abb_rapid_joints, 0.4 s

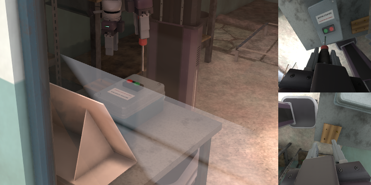R joints -27 30 52 95 -1 4 -74, 322 -58 160, 0 0 -100, 98 19 0, 41. L joints -10 27 29 87 -6 40 -26, 453 133 306, -5 8 -100, -66 -75 -2, 34. Torso joints 851. Base. Camera 1723 765 827, -79 -40 -46, -46 89 2
T_ROB_R: MoveAbsJ [-26.6,29.7,51.6,95.0,-0.9,3.8,-73.6], vmax, fine, tool0;
T_ROB_R: g_MoveTo 41.0;
T_ROB_L: MoveAbsJ [-10.3,26.6,29.4,87.5,-5.8,40.4,-26.2], vmax, fine, tool0;
T_ROB_L: g_MoveTo 34.4;
Set_torso [851.0];
Set_base [0.0,0.0,0.0];

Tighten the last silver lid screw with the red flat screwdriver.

T_ROB_R: MoveAbsJ [-26.6,29.7,51.7,95.0,-1.0,3.7,-73.5], vmax, fine, tool0;
T_ROB_L: MoveAbsJ [-17.5,41.8,23.2,68.7,-4.3,44.2,15.7], vmax, fine, tool0;
T_ROB_L: g_MoveTo 0.9;
